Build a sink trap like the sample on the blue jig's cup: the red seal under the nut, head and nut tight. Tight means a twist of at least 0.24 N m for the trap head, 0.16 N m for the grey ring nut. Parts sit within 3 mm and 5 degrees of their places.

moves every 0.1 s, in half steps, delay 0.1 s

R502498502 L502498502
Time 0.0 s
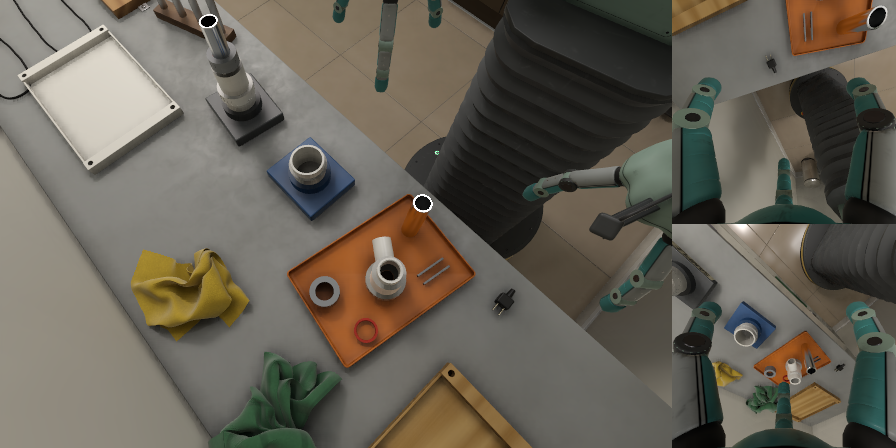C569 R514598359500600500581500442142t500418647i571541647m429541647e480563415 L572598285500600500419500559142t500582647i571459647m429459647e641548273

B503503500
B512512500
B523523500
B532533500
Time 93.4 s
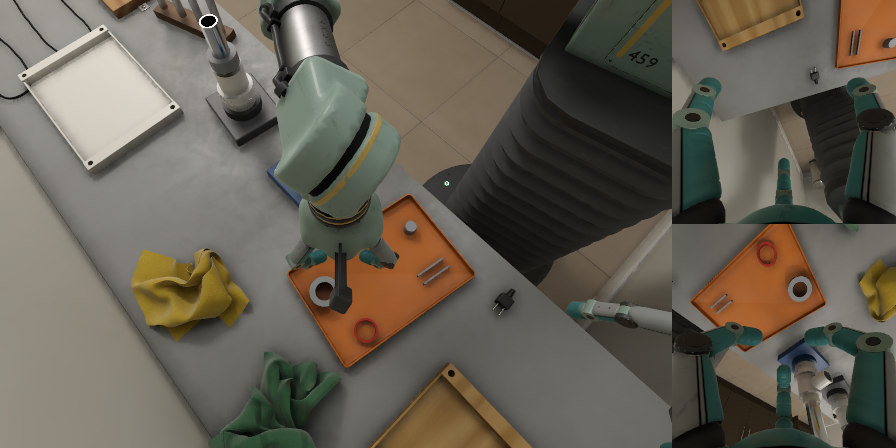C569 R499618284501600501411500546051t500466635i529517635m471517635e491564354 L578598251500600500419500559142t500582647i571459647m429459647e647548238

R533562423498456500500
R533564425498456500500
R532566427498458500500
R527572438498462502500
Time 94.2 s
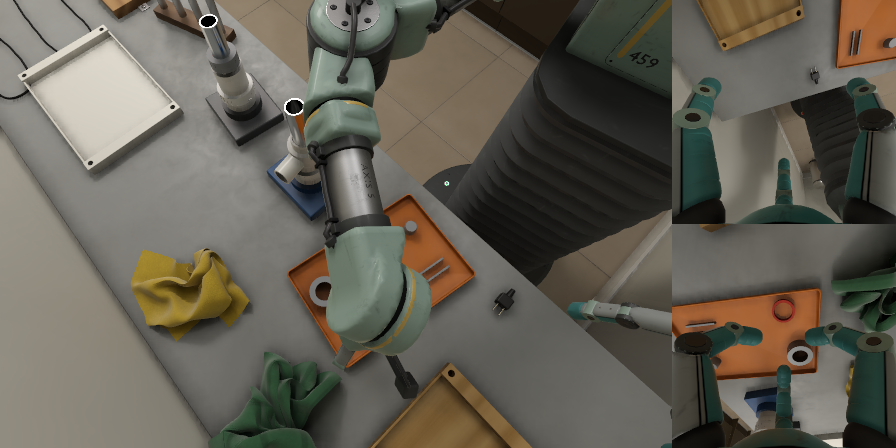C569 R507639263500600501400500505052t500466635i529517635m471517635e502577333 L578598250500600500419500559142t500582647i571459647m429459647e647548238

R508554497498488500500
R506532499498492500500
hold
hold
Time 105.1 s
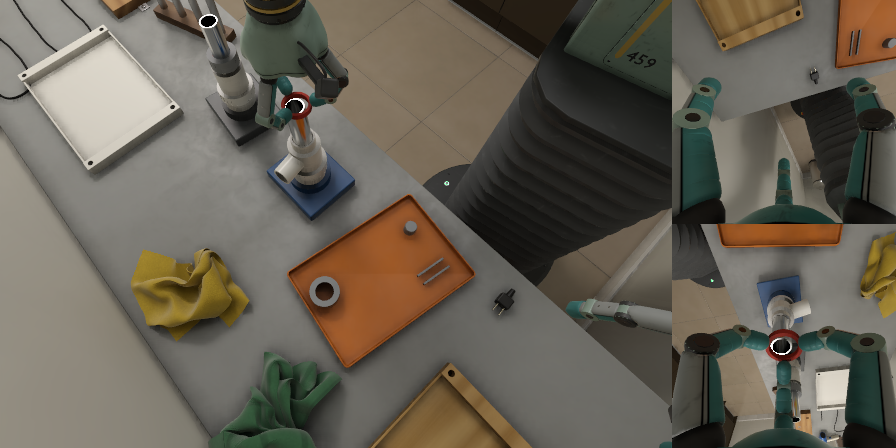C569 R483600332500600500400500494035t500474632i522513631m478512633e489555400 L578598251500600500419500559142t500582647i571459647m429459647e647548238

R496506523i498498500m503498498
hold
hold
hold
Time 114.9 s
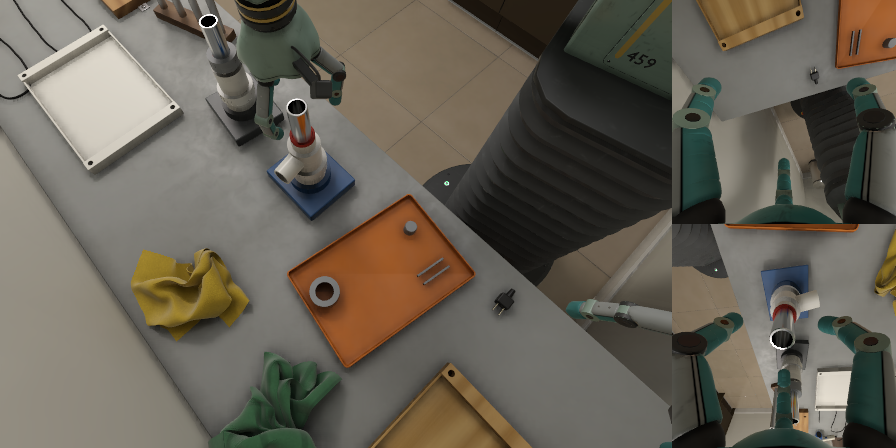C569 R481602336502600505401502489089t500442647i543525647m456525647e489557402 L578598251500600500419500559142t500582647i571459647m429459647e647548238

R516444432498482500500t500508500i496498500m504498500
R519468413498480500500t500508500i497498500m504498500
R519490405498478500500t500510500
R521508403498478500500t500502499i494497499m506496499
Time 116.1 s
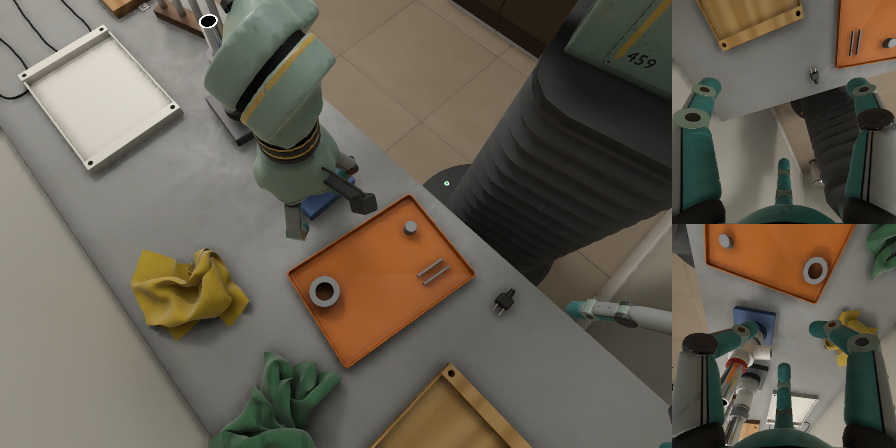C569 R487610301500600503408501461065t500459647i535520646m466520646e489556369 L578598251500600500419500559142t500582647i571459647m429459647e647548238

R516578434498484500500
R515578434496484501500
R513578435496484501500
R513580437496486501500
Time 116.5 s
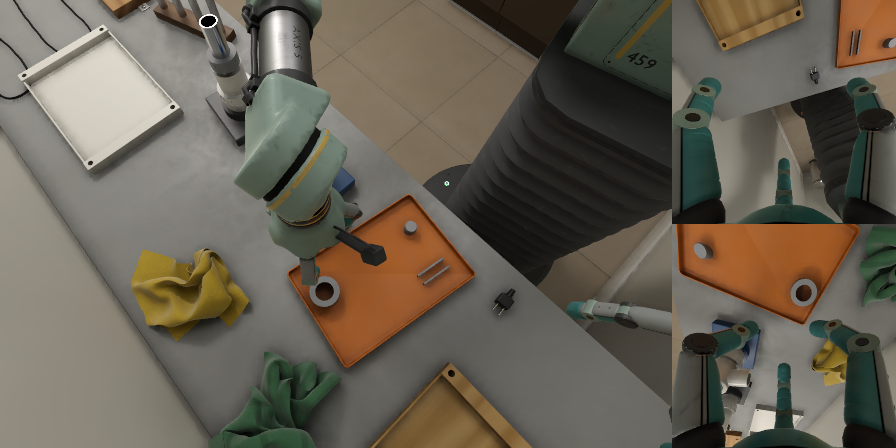C569 R489625288500600502412501452066t500459647i536520647m465520646e490563359 L578598251500600500419500559142t500582647i571459647m429459647e647548238

R510584445498488500500
R508590456498488500500
R507590470498490500500
R505586483
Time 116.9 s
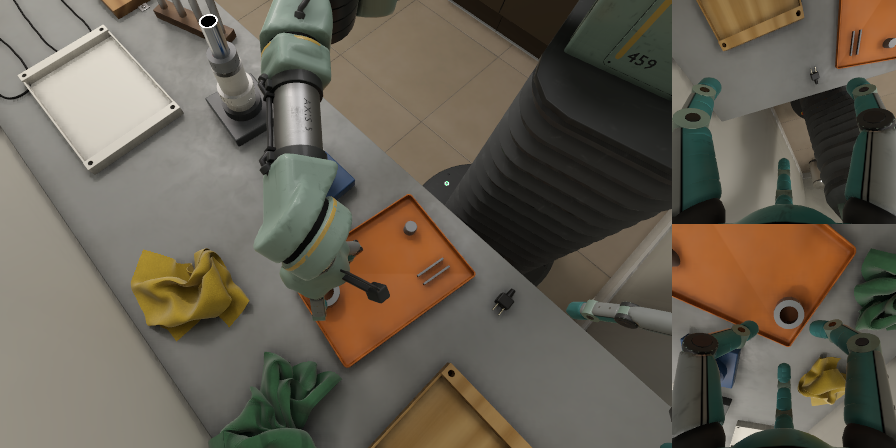C569 R490639279500600501416501446066t500459647i536520647m465520646e493571349 L578598251500600500419500559142t500582647i571459647m429459647e647548238

R505570493498496500500
R504552499498496500500
R502530502
R502514502
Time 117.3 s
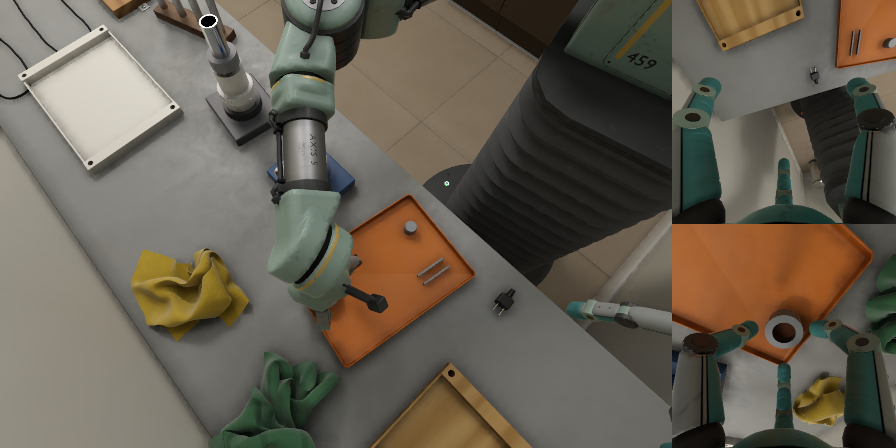C569 R491651277500600501418500443066t500459647i536520647m465520646e494579346 L578598251500600500419500559142t500582647i571459647m429459647e647548238

hold
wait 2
R502498502
R502502502
R502506502
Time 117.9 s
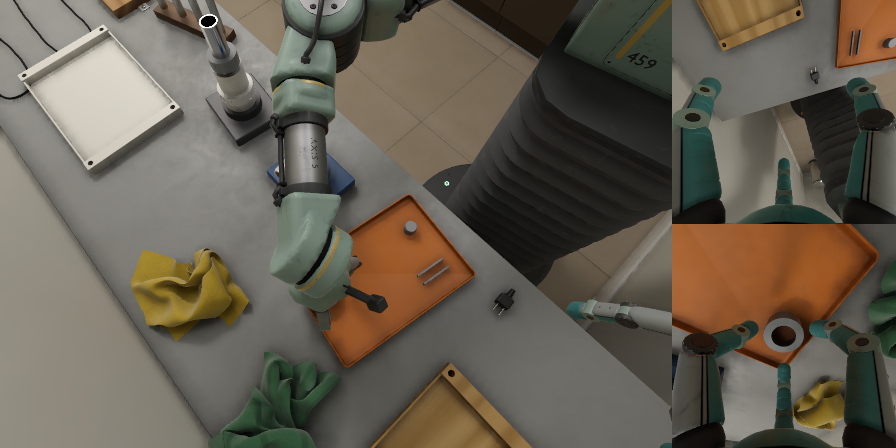C569 R491652277500600500418500443066t500459647i536520647m465520646e494580346 L578598251500600500419500559142t500582647i571459647m429459647e647548238

R502510502
R502512502
R503512504
R501512504
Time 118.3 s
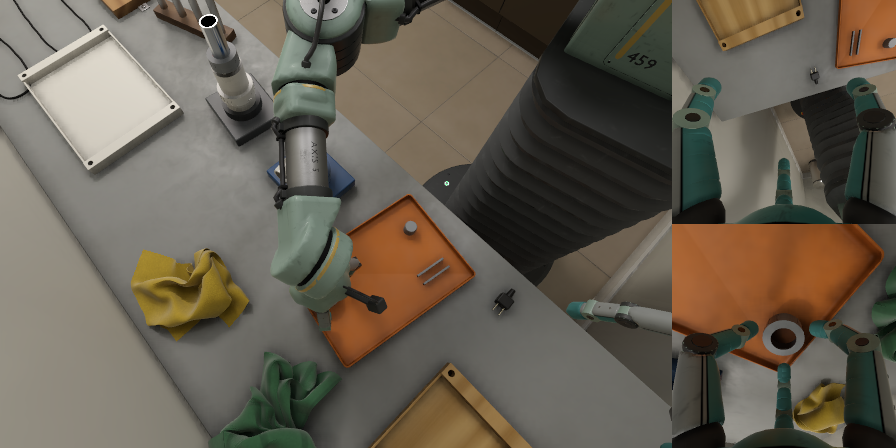C569 R491654277500600500418500443066t500459647i536520647m465520646e494581346 L578598251500600500419500559142t500582647i571459647m429459647e647548238

R501512504
R501512504
R500512502
R502512502
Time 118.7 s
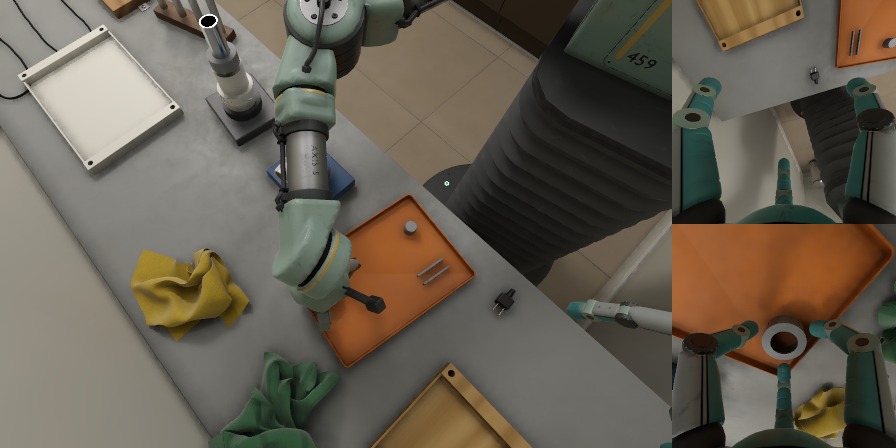C569 R490657277500600500418500443066t500459647i536520647m465520646e494582346 L578598251500600500419500559142t500582647i571459647m429459647e647548238

R502510500
hold
R502504502
R502502502
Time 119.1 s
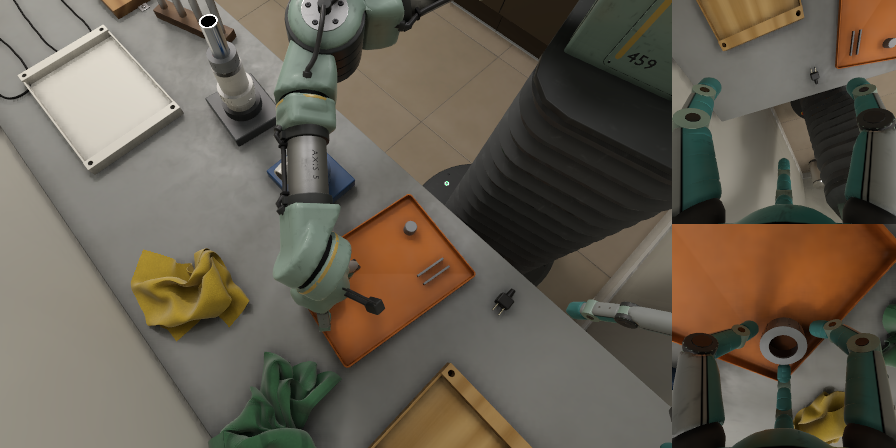C569 R490659277500600500418500443066t500459647i536520647m465520646e494584346 L578598251500600500419500559142t500582647i571459647m429459647e647548238

R502502502
hold
hold
hold
Rt500505500i495497500m504497500
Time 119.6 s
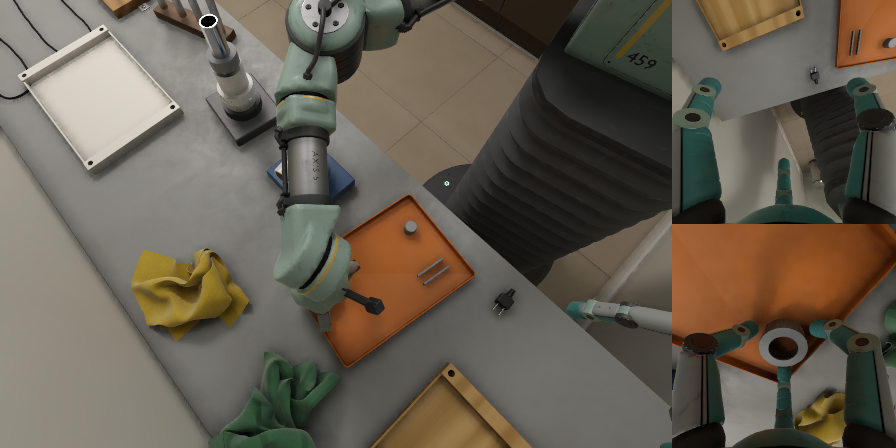C569 R490660277500600500418500443066t500459647i536520647m465520646e494584346 L578598251500600500419500559142t500582647i571459647m429459647e647548238

hold
Rt500505500i495497500m504497500
Rt500505500i495497500m504498500
Rt500505500i495497500m504498500
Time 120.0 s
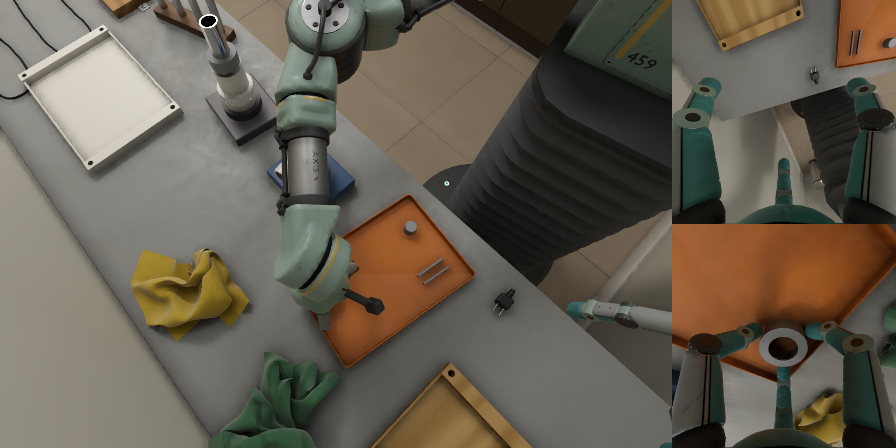C569 R490660277500600500418500443055t500464647i531518647m469518646e494584346 L578598251500600500419500559142t500582647i571459647m429459647e647548238

Rt500505500i495497500m504498500
Rt500502499i498499499m502499499
Rt500507497i490495496m509495497
Rt500513495i483490493m516491494
Rt500516494i480488491m520489492
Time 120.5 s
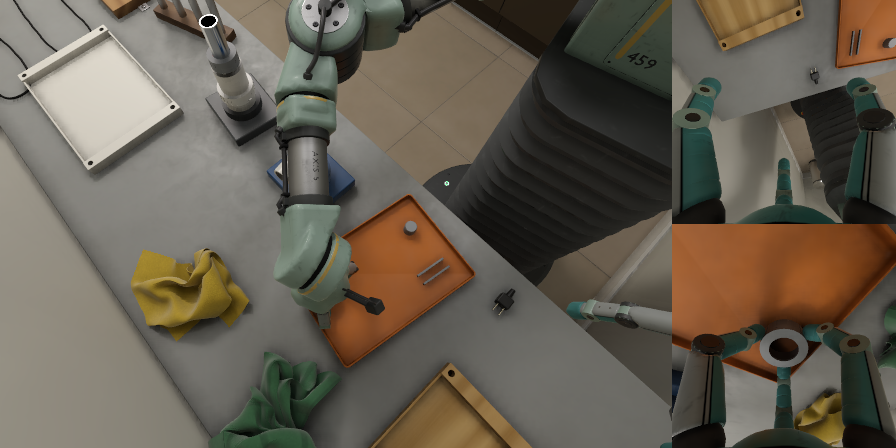C569 R490659277500600500418500443049t500468646i528516646m471516646e494584346 L578598251500600500419500559142t500582647i571459647m429459647e647548238

Rt500515495i481488492
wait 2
R502488502
R501476504
R501456504
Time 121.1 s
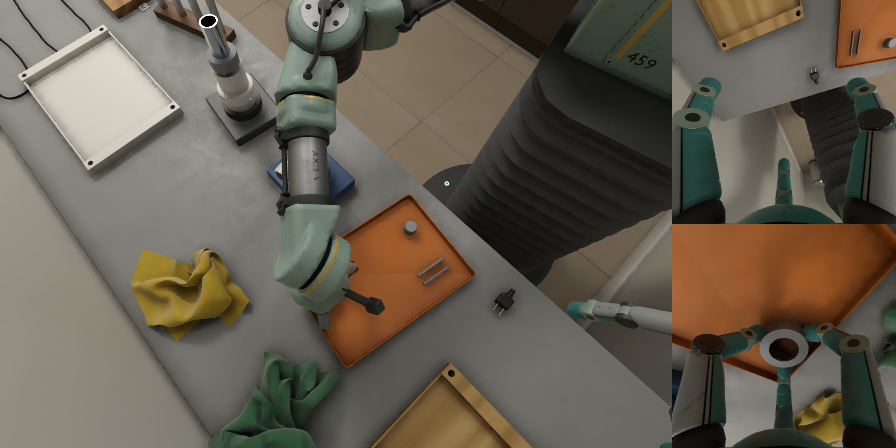C569 R490659277500600500418500443048t500468646i527516646m472516646e494584346 L578598251500600500419500559142t500582647i571459647m429459647e647548238

R501438504
R501420504e498464502
R501410508
R501404514
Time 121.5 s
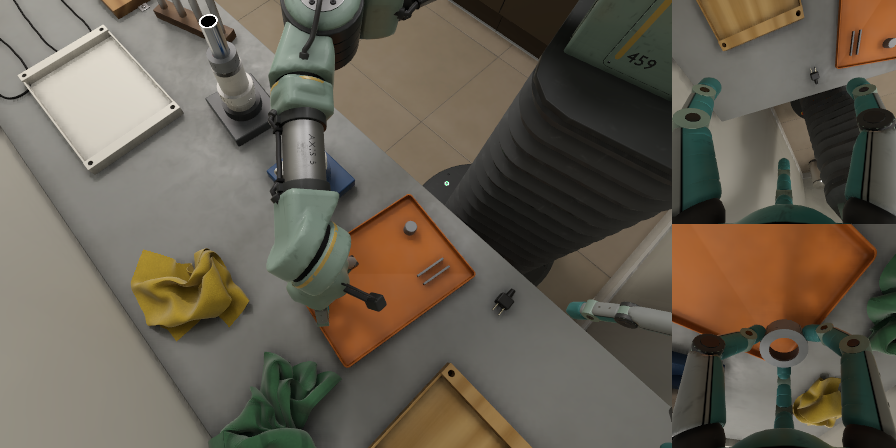C569 R490649277500600500418500443048t500468646i527516646m472516646e494579347 L578598251500600500419500559142t500582647i571459647m429459647e647548238

R502404520
R501404526
R499406531
R498406533
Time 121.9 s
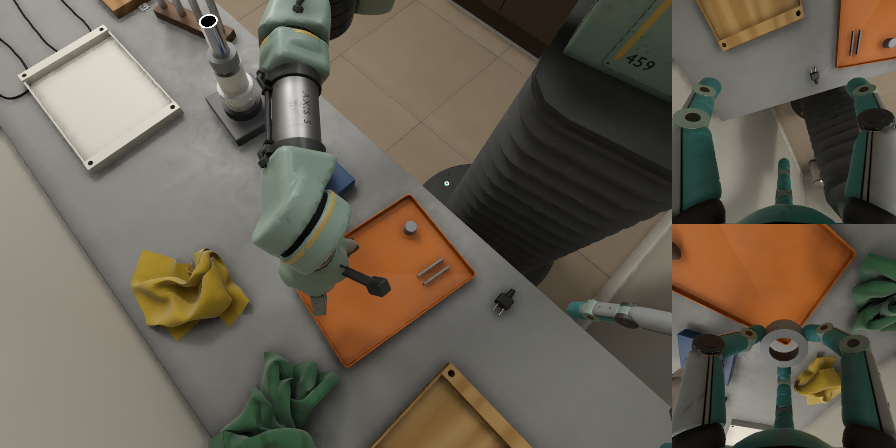C569 R490634280500600500418500443048t500468646i527516646m472516646e492571350 L578598251500600500419500559142t500582647i571459647m429459647e647548238

R496410535
R496414543500502500500
R495420552
R493424562500504500500
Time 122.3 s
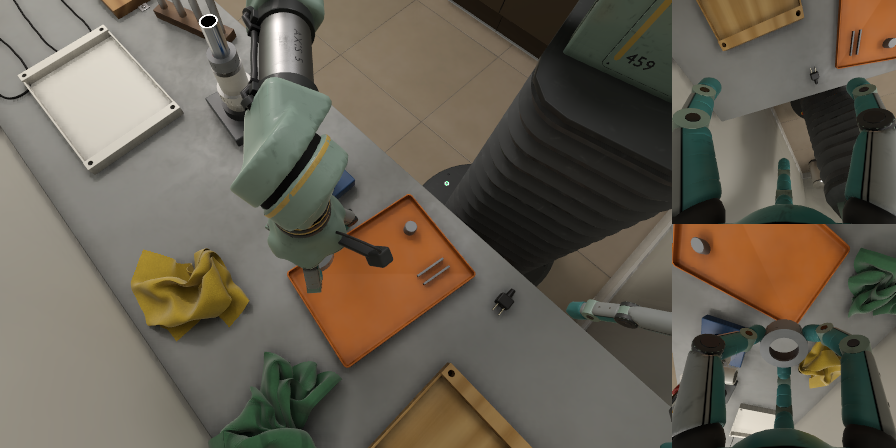C569 R489621285500600500418500443048t500468646i527516646m472516646e491562356 L578598251500600500419500559142t500582647i571459647m429459647e647548238

R492428567500504500500
R492430567
R494430566500504500500
R496428566500504500500
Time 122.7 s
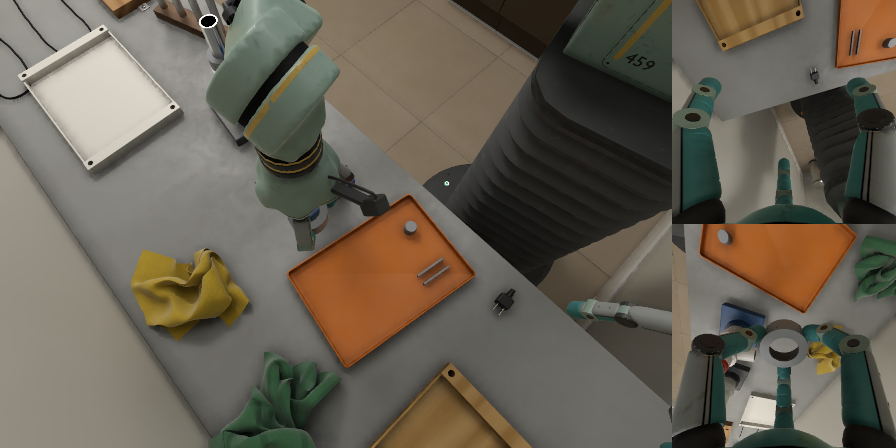C569 R487608297500600499417499445048t500468646i527516646m472516646e490555366 L578598251500600500419500559142t500582647i571459647m429459647e647548238

R498428565502504500500
R496432570502504500500
R495440576502504500500
R491458585500506500500
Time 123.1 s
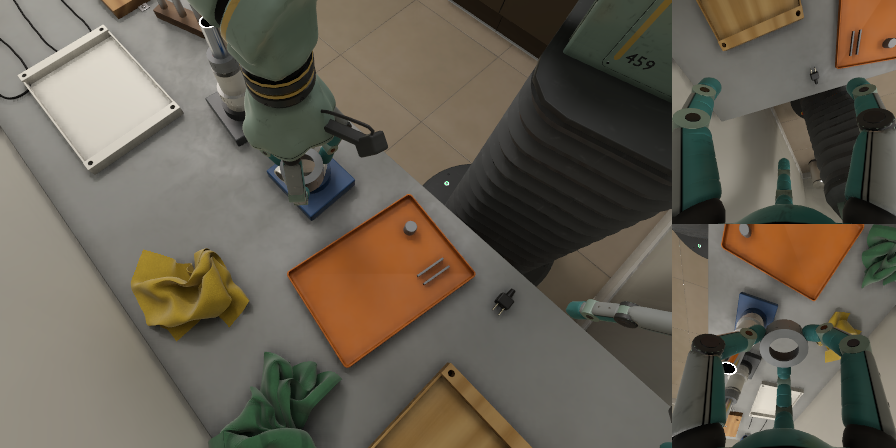C569 R486597308500600500415500447048t500468646i527516646m472516646e490549376 L578598251500600500419500559142t500582647i571459647m429459647e647548238

R488476590
R484494592500506500500
R484506592
R485514586
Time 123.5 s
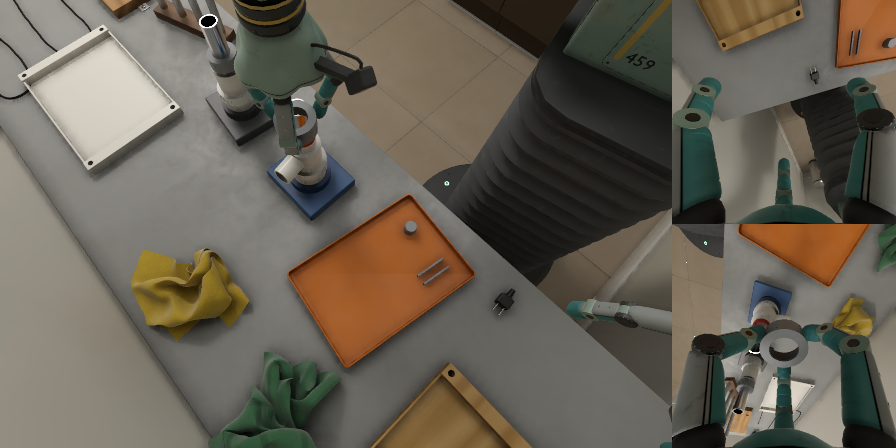C569 R484594322500600499414499449048t500468646i527516646m472516646e490549390 L578598251500600500419500559142t500582647i571459647m429459647e647549238

R490520577502502500500
R493520560
R496516543i481487492
R500508524
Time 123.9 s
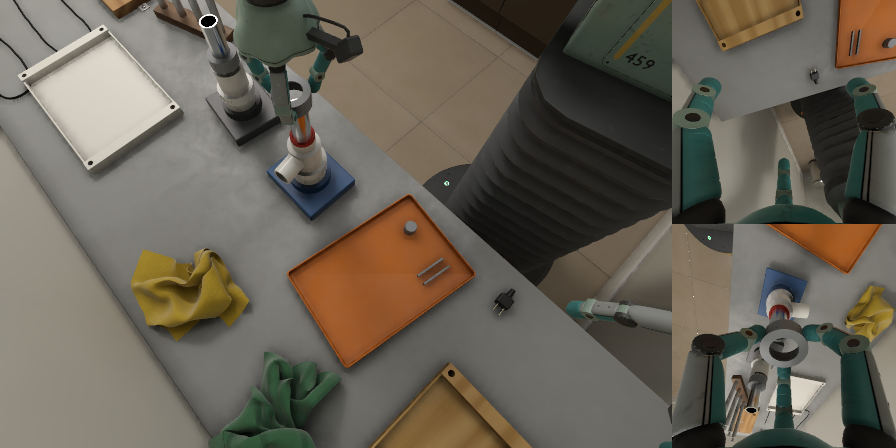C569 R481597334500600500413500450048t500468646i527516646m472516646e490553402 L578598251500600500419500559142t500582647i571459647m429459647e647549238

hold
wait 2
R502498502
R504500501
R504504501
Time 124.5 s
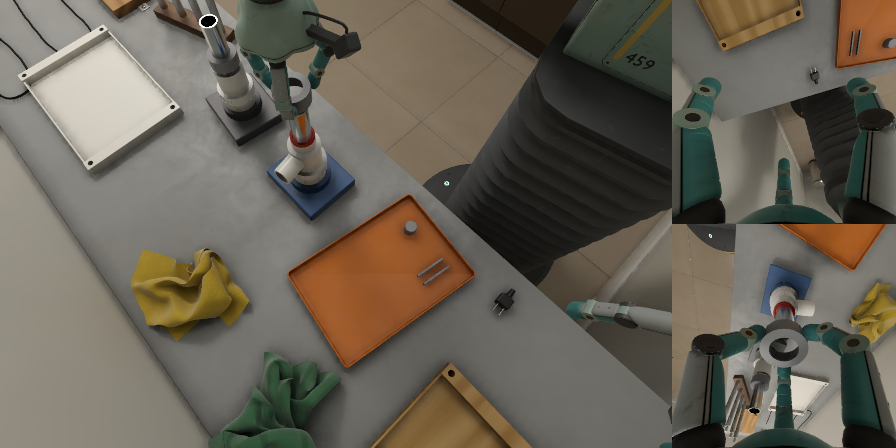C569 R481598336500600500413500450048t500468646i528515646m473516646e490554405 L578598251500600500419500559142t500582647i571459647m429459647e647549238

R506506501
R508508501
R508510501
R506510501
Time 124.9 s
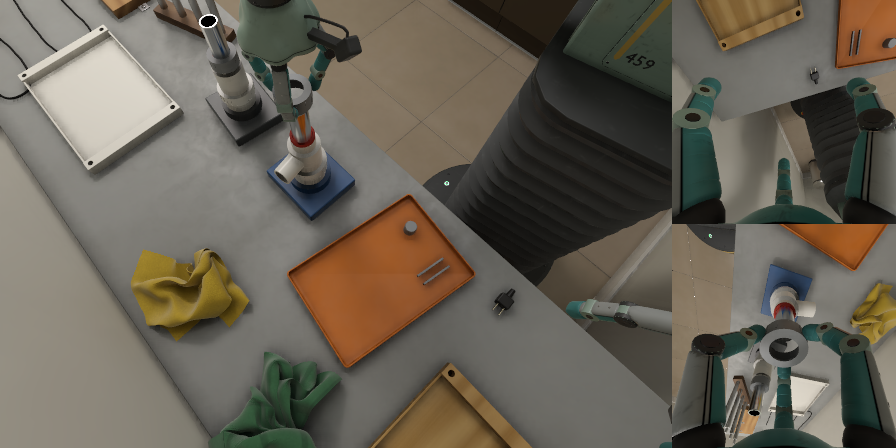C569 R482600336500600500413500450048t500468646i528515646m473516646e490555405 L578598251500600500419500559142t500582647i571459647m429459647e647549238

R504508501
R504508501
R504510501
R504510501
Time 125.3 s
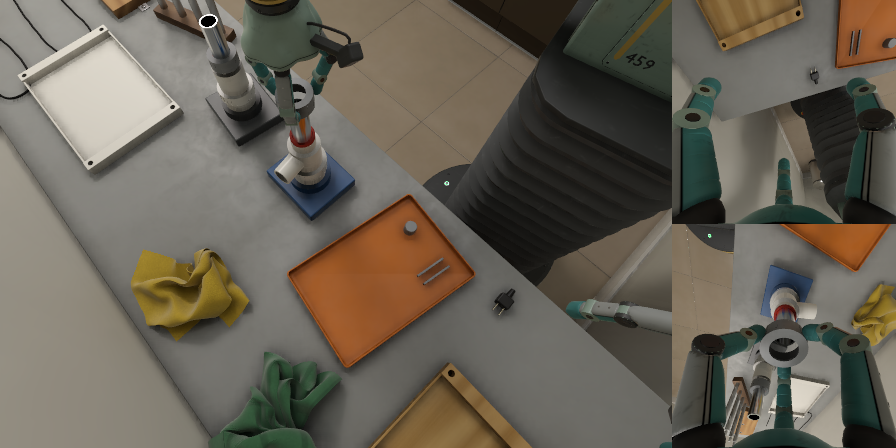C569 R482602336500600500413500450048t500468646i528515646m473516646e490556405 L578598251500600500419500559142t500582647i571459647m429459647e647549238

R504512499i481488492m518488493
R504512499
R502512500
R502512502
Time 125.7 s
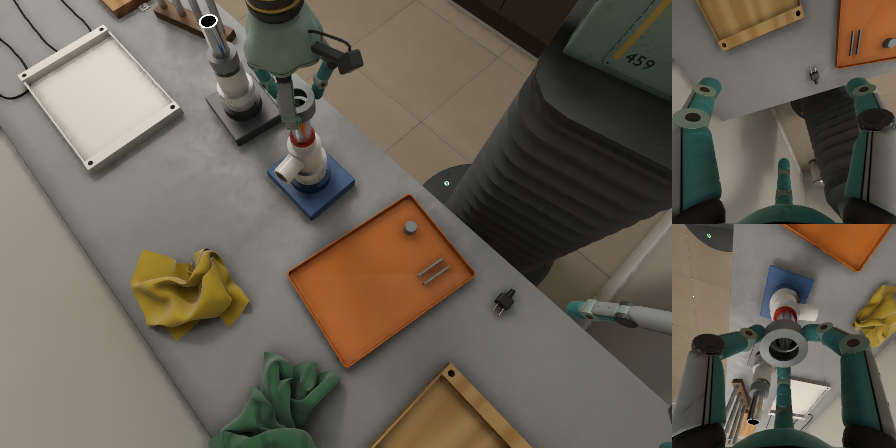C569 R482604336500600500413500450047t500468646i528515646m473516646e489557405 L578598251500600500419500559142t500582647i571459647m429459647e647549238

R502510502
R504506501
hold
hold
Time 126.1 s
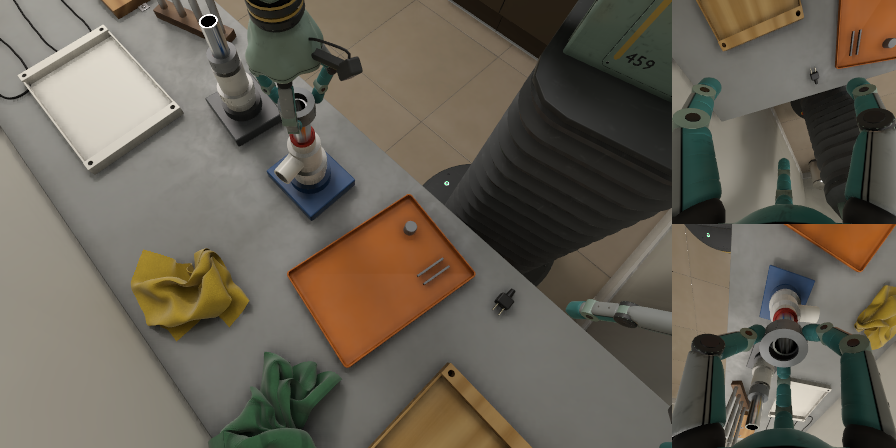C569 R482606336500600500413500450047t500468646i528515646m473516646e489558406 L578598251500600500419500559142t500582647i571459647m429459647e647549238

R502498500
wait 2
R504496499
R504496497
R505496495
hold
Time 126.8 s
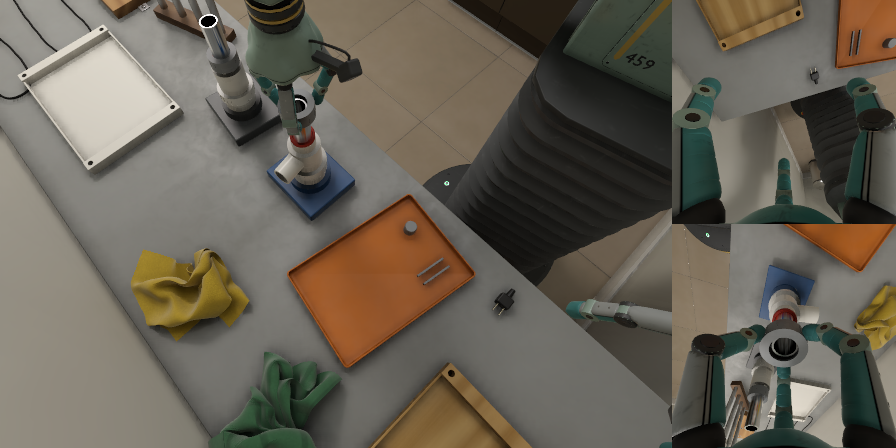C569 R482607336500600500413500450047t500468646i528515646m473516646e489558405 L578598251500600500419500559142t500582647i571459647m429459647e647549238

R504498497
hold
hold
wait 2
R502498502500500502500
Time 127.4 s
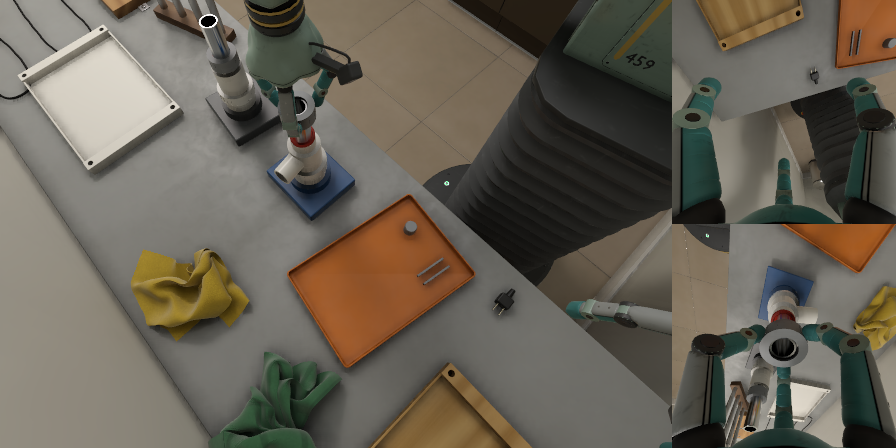C569 R482607335500600500413500450047t500468646i528515646m473516646e489558405 L578598251500600500419500559142t500582647i571459647m429459647e647549238

hold
R503500504
R505502503
R504504501
hold
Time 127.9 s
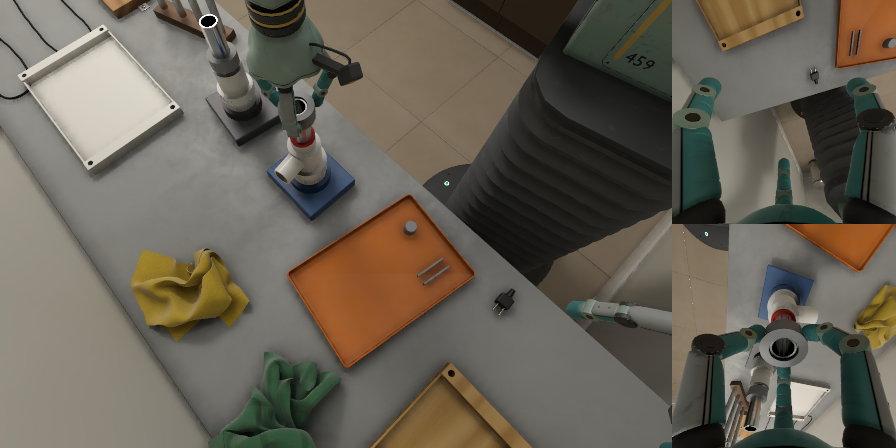C569 R482607336499600500413499450047t500468646i528515646m473516646e489558405 L578598251500600500419500559142t500582647i571459647m429459647e647549238

R502502502
R502502502
R504502501
R504504501
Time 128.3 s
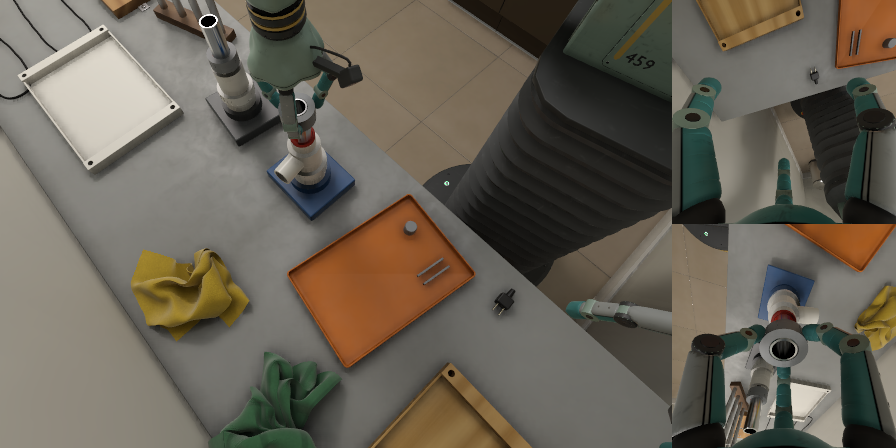C569 R482608336499600500413500450047t500468646i528515646m473516646e489559405 L578598251500600500419500559142t500582647i571459647m429459647e647549238

R504506501
R502508502
R502510500
R502512500
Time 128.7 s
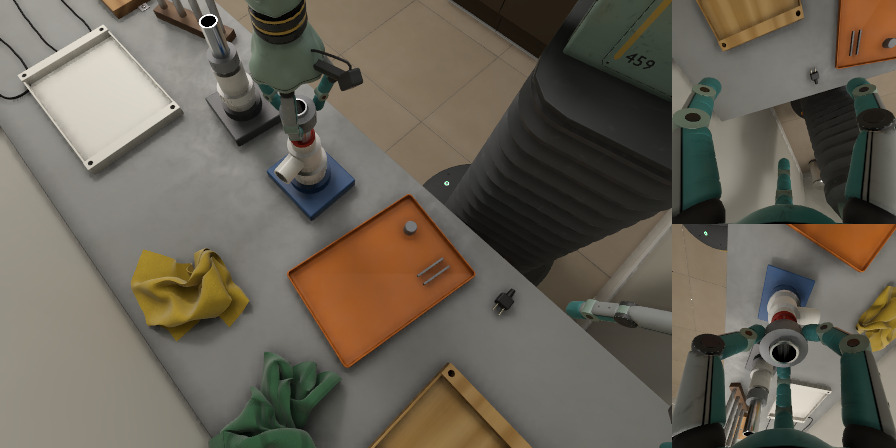C569 R482610336499600500413499450047t500468646i528515646m473516646e489560405 L578598251500600500419500559142t500582647i571459647m429459647e647549238

R502512502
R502512502
R502512502t500515496m518489492
R502510502
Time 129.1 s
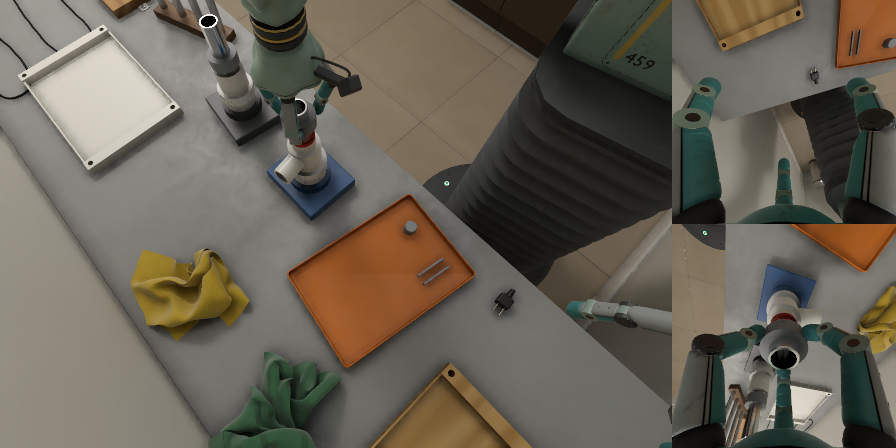C569 R482612336499600500413500450047t500468646i528515646m473516646e489561405 L578598251500600500419500559142t500582647i571459647m429459647e647549238

R504510501
R504510501
R502512502
R502514500
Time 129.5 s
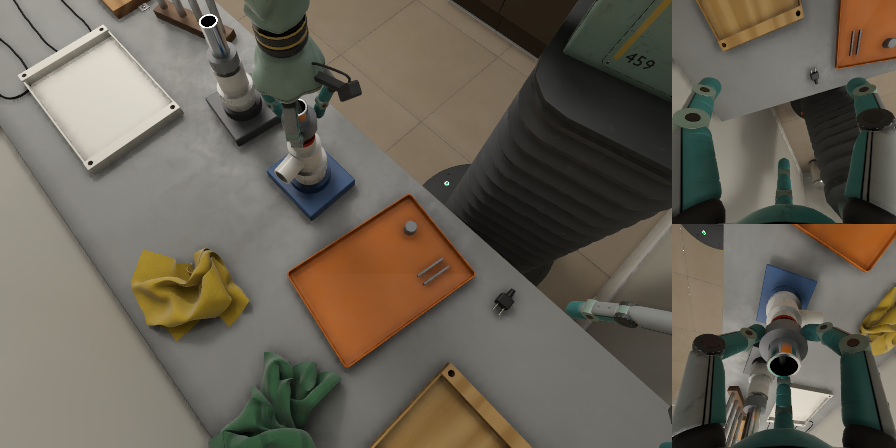C569 R482614336499600500413499450048t500468647i528515646m473515646e488562406 L578598251500600500419500559142t500582647i571459647m429459647e647549238

R502514500
R504512499
R504508501
R504506501
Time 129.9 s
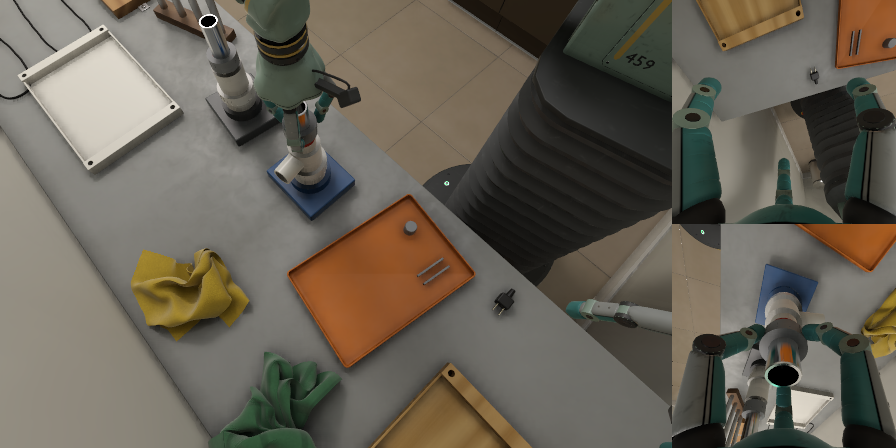C569 R482617336499600500413500450047t500468647i528515646m473515646e488563406 L578598251500600500419500559142t500582647i571459647m429459647e647549238

R502504502
R502504502
hold
R504502501
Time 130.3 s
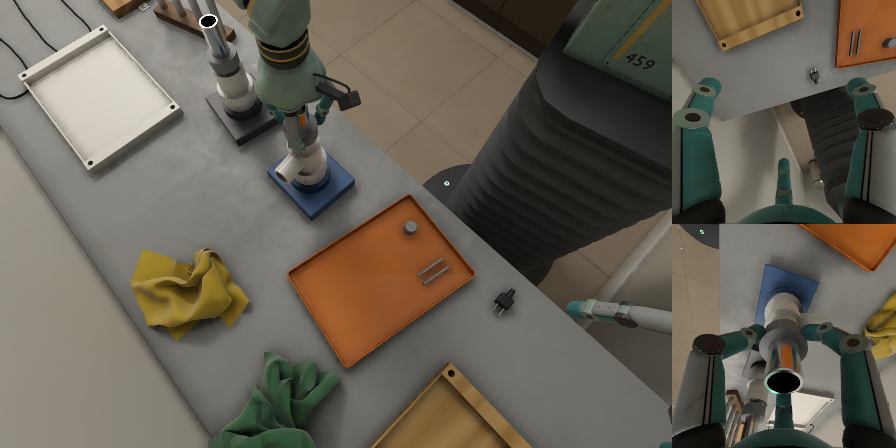C569 R482619336499600500413499450047t500468647i528515646m473515646e488563406 L578598251500600500419500559142t500582647i571459647m429459647e647549238

R504502501
R504502501
R502502500
R502504500
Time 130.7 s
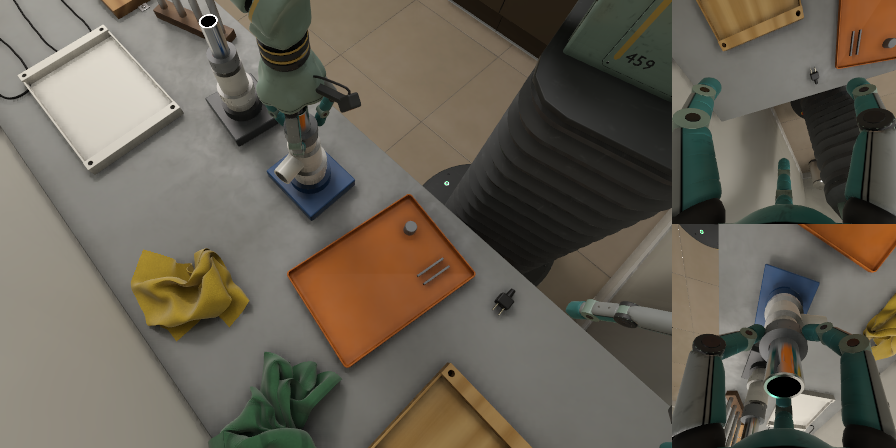C569 R482619336499600500413499450047t500468647i528515646m473515646e488564406 L578598251500600500419500559142t500582647i571459647m429459647e647549238

R502504500
hold
R504502501
R504502501
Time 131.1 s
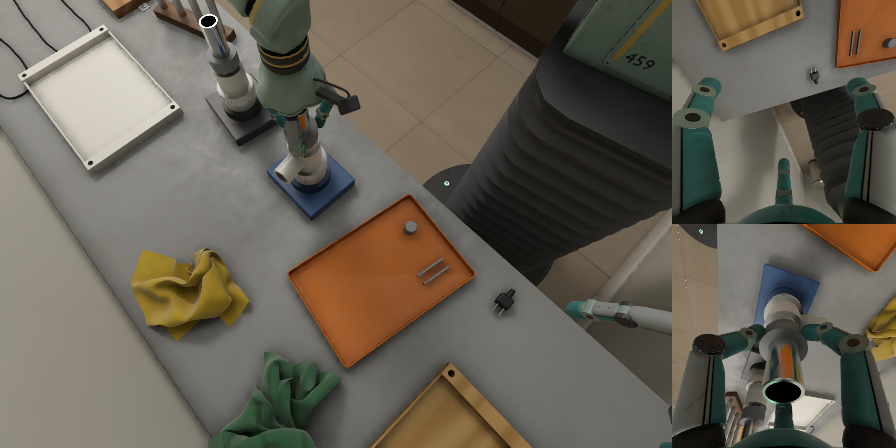C569 R482621336499600500413500450047t500468647i528515646m473515646e488564406 L578598251500600500419500559142t500582647i571459647m429459647e647549238

R504504501
R502502502
R502502502
R502502502
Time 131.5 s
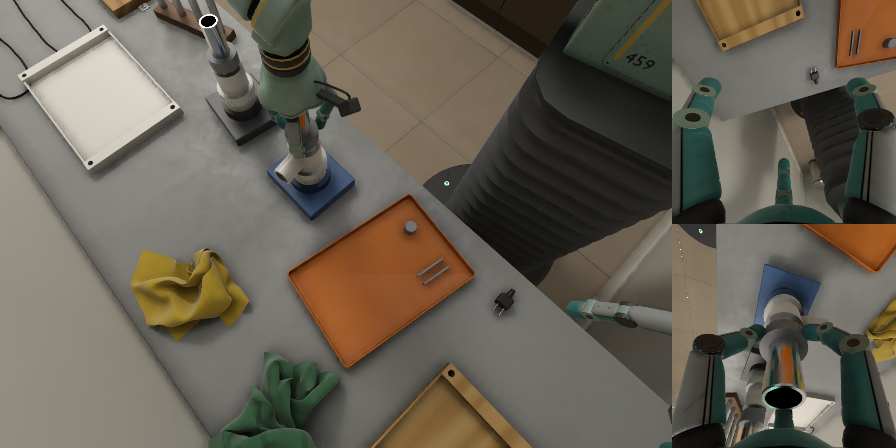C569 R482622336499600500413499450047t500468647i528515646m473515646e488565406 L578598251500600500419500559142t500582647i571459647m429459647e647549238

R502504502
R502506502
R502496502
hold
hold
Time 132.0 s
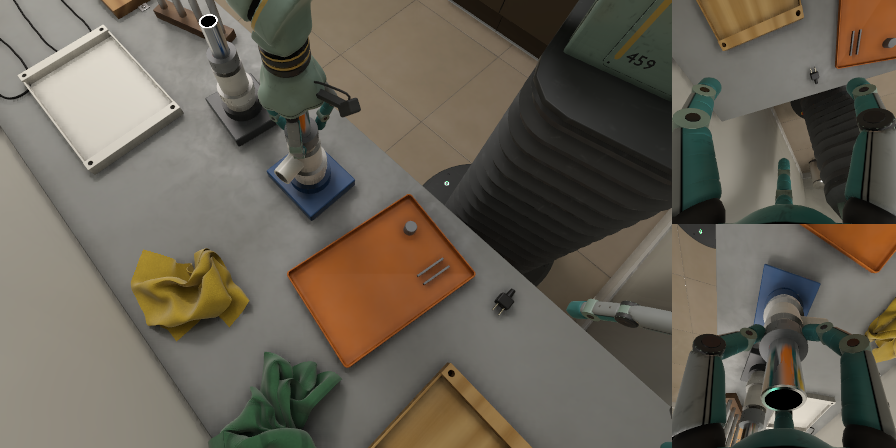C569 R482622336499600500413499450047t500468647i528515646m473515646e488565406 L578598251500600500419500559142t500582647i571459647m429459647e647549238

hold
hold
hold
R502498502500512502500
R502498502500534502500
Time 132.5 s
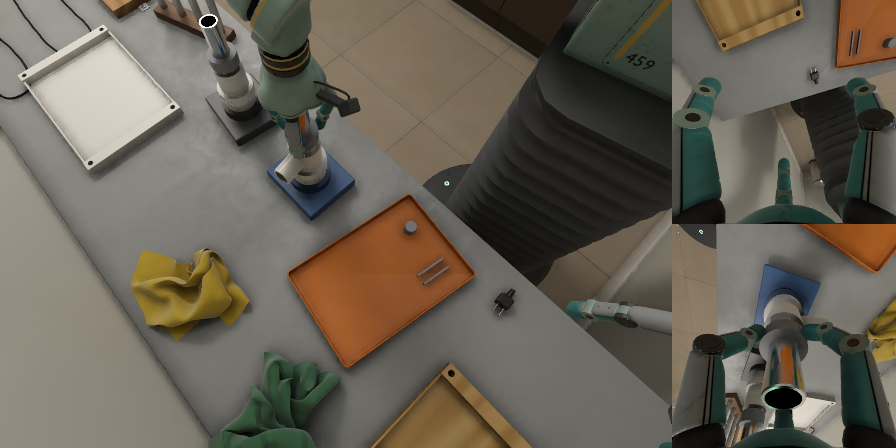C569 R482622336500600500413500451047t500468647i528515646m473515646e488565406 L578598251500600500419500559142t500582647i571459647m429459647e647549238

R502500502500554502500
R502500500498566502500
R502500502498570502500
R502498502498572500500
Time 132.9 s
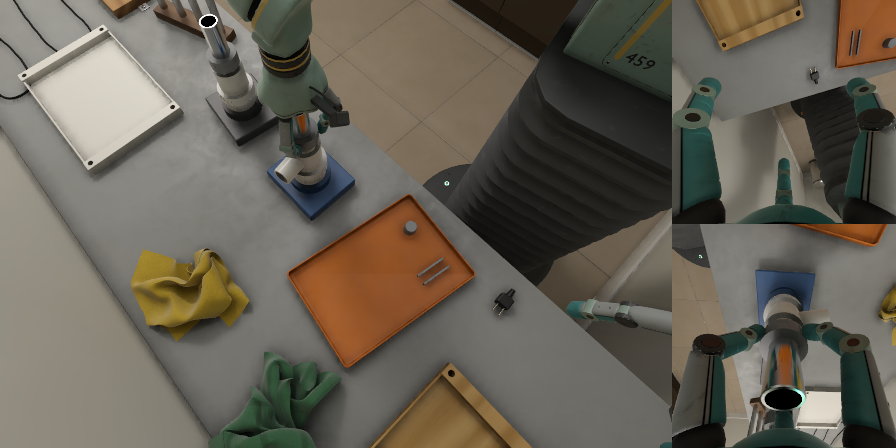C569 R482622336499600500403499477047t500468647i528515646m473516646e488565406 L578598251500600500419500559142t500582647i571459647m429459647e647549238

R502498500500572500500
R502500500500572500500
R502500500500572502500
R502498502498572502500
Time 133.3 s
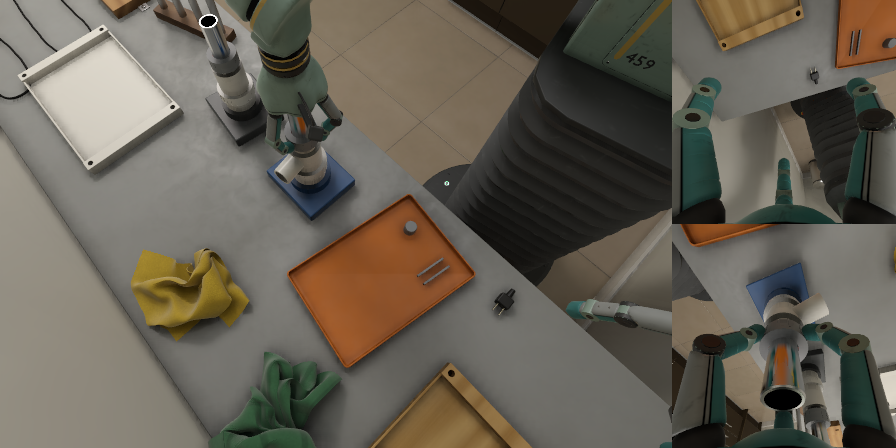C569 R482622335500600501401500513047t500468647i528515646m473516646e488567406 L578598251500600500419500559142t500582647i571459647m429459647e647549238

R502498502498572502500
R502498500500572502500
R502498500500572502500
R502500500500572502500
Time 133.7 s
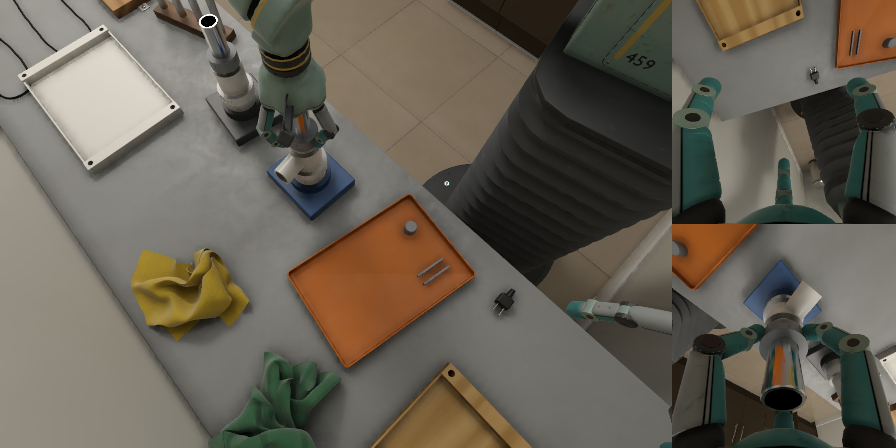C569 R482622335499600501417499555048t500468647i528515646m473516646e488568406 L578598251500600500419500559142t500582647i571459647m429459647e647549238

R502500500498570502500
R502498500498570500500
R502498500500570500500
R502498500500572500500
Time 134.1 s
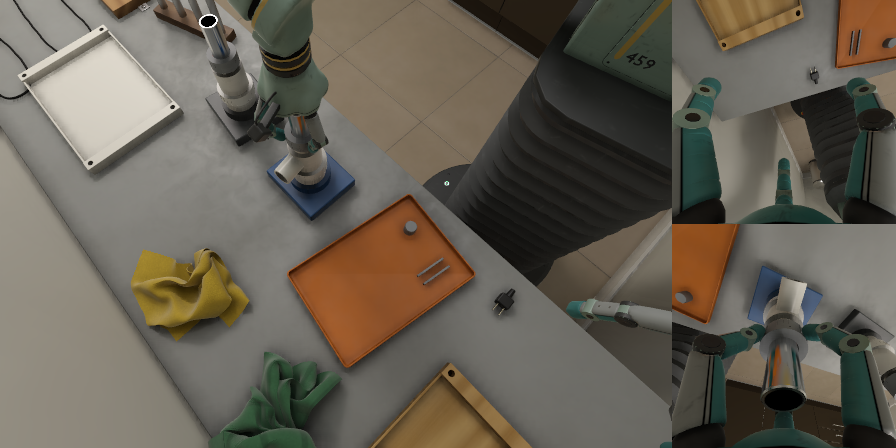C569 R482622335499600500445499583047t500468647i528515646m473516646e487569406 L578598251500600500419500559142t500582647i571459647m429459647e647549238

R502498500500572502500
R502500500500572502500
R502498500500572502500t501516494m517488492
R502498500500572502500
